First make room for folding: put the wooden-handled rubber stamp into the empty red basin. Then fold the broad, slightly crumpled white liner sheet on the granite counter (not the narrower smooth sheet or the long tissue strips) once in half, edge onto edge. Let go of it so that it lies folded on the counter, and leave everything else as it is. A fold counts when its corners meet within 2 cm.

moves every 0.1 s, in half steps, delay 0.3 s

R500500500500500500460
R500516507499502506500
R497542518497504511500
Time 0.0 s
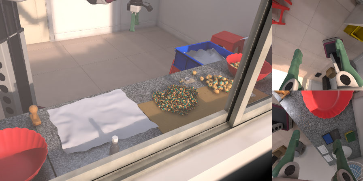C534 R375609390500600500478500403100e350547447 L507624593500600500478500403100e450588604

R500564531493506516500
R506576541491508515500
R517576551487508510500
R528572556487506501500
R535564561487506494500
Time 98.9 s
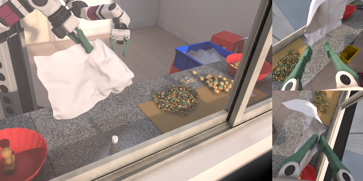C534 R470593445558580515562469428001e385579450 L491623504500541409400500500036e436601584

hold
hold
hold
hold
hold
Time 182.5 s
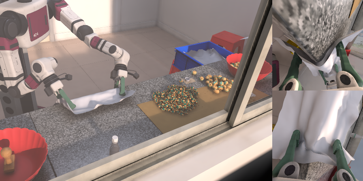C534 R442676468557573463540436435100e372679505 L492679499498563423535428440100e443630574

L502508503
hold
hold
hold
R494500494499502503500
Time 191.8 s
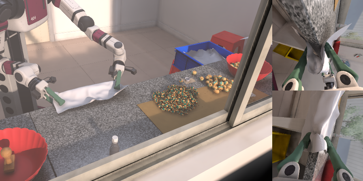C534 R433673471582542461526412459035e338655527 L489673506498542409525412459034e443620583

R493498511504492495490 L493502516499502503500
R493500511505490497490 L492502514
R493504511503490498500 L492504514501502502490
R491504512505490497494 L492506517502502503490
R491502515505488497500 L492502517
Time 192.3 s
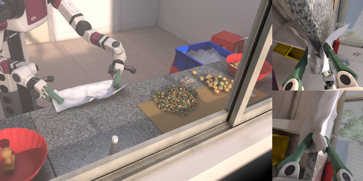C534 R432672473585539466525412460023e336654527 L488672508497541409525412460026e439628586

R491500515503488498497 L492498517501502502490
R491494515502490496500 L489494516
R490490518502492496500 L487492517498502501490
R490490518 L487490517
R490490518502498499500 L490490518500500500500
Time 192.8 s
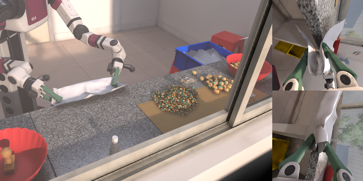C534 R429672477590537477526412460013e329651525 L485672513495542409526413458014e433636589

R490490518502498499500 L490490518
R489490516 L489490516
R492494510502498499500 L492494510
R498498504
hold
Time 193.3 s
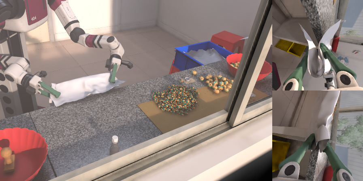C534 R426669482591536479526412460013e327649530 L482669518495542409526413459011e428641591

hold
hold
hold
R498500501
R497500502
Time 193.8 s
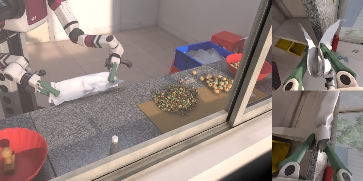C534 R426669483591536480526412459013e326649530 L482669518495541409526413459011e427641591

hold
hold
hold
R502498499492500495500 L500498500492500495500
R502498496485500491500 L502498499485500491500
R501498497481500488500 L503498498482500490500
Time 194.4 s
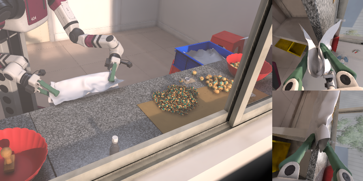C534 R426669483591536480526412459013e326648531 L482669518495541409526413459011e427641591

R501496497481500488500 L502498496482500490500
R502496496482500490500 L501498497481500488500
R502498496484500489500 L501496497481500488500
R501498497484500489500 L502496499484500489500
R501498497484500489500 L502496499484500489500
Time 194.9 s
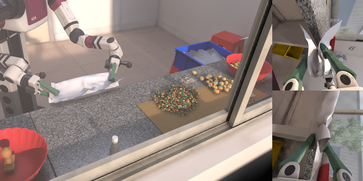C534 R426668482594525476518405473013e326648533 L482669517497528404518406472011e427643594

R502498499489500493500 L502498499
hold
hold
hold
hold
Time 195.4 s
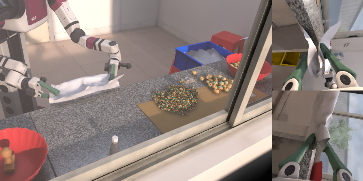C534 R427667481595513473510401486013e325647531 L483668517499516401510402484011e428643596

R498496501e499494498 L500496500e500494500
R498482501e499480498 L500484500e500482500
R500466500e500466500 L500466500e498468501
R500454500e501460502 L498454501e496462500
R500450500e501458502 L498450501e496462500
R500454500e501460502 L500454500e497462499
R500462500e500462500 L500462500e500460500
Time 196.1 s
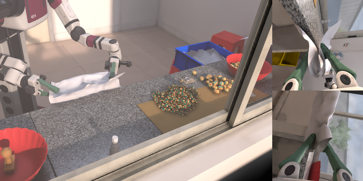C534 R427663482595513473510402486013e324643531 L483664517499516401510402484011e428639596

R500478500e500464496 L499478498e506460501
hold
R500500500
hold
hold
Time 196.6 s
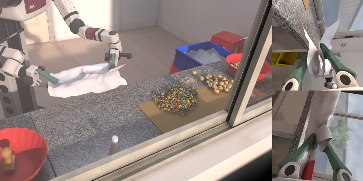C534 R427652482595513473510402485013e324632531 L482653516499516401510402484011e428627596

L500498500
R498498504500500500495 L498496504497500499497
R493496511 L492494510496500498504
R488496519502498499500 L487492517
R486498523502498499504 L485494521499500498500
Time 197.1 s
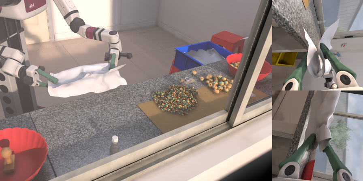C534 R426652482595513473510402485013e324632532 L482653517499515401510402485011e428628596

R485500521500500500490 L485498521499500498509
R487500520500500500505 L487500520
R492498517 L490500518
hold
R498500501
